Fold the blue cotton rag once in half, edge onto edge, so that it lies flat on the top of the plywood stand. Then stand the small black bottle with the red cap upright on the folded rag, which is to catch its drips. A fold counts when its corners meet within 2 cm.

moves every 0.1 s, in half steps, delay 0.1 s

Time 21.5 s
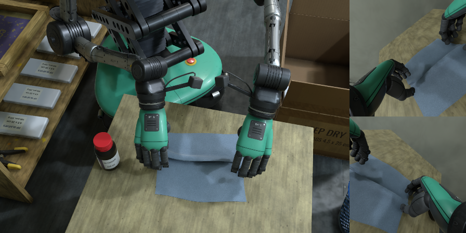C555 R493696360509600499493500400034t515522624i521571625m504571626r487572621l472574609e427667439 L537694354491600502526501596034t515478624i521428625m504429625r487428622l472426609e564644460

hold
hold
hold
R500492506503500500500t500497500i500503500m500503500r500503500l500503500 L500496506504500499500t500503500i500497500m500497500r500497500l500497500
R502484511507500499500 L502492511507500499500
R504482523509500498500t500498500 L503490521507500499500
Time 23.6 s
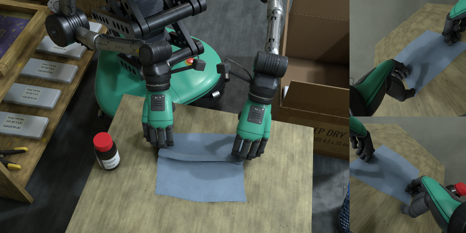C555 R496700378510599504493504400039t515519624i521574625m504573625r487574621l472577609e425668449 L539698369492599507526496596040t515481624i521426625m504427624r487425622l472423609e570651471

hold
hold
L501506502m500498502
hold
Rm500503501
Lm499497501
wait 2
R501506507m500503502 L502506506m500496502
R505506514 L505506512
R507506523 L509506519
R508506527 L510508523
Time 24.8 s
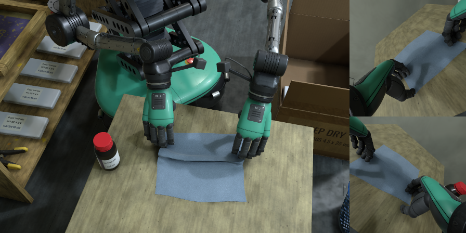C555 R497699380510599503493504400041t515519624i521574625m504576625r487574621l472577609e425668450 L540698370492600506526496596042t515481624i521426625m504423626r487425622l472423609e571651472

R509506532 L508508525m500500501
R509508532m500499501 L510510526m500501500
R509508532 L510510526m500502500
R508508530 L511508525m500503500
R508508527m501498501 L507508520
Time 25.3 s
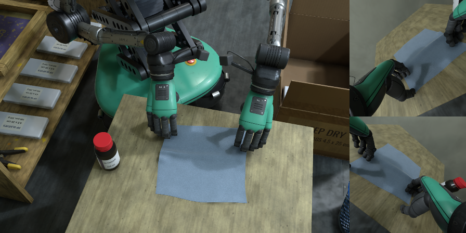C555 R499699387510599503493504400041t515519624i521574625m504576626r487574621l472577609e425668453 L542698376492600506526497596042t515481624i521426625m504423625r487425622l472423609e574653477

R506508522 L506508516m500502501
R505508514m500498500 Lm500502501
hold
L503508503
hold
Lm499500500
R500500503 L500502503
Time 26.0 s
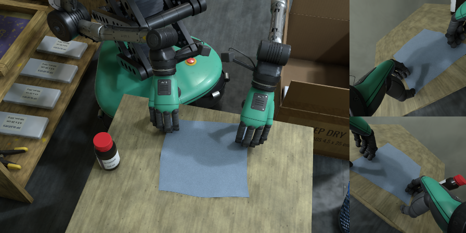C555 R500699390510599503493504400039t515519624i521574625m504574625r487574621l472577609e425668456 L543698378492600506526496596040t515481624i521426625m504426625r487425622l472423609e575653480

R500490503 L500494503
R498480494m500501501 L502484499m500500501
R496472480500500500500 L499472490
R493472461497498500500 L496470474498498501500
R491480441497494500500m500500499 L492476454496496501500m500500499
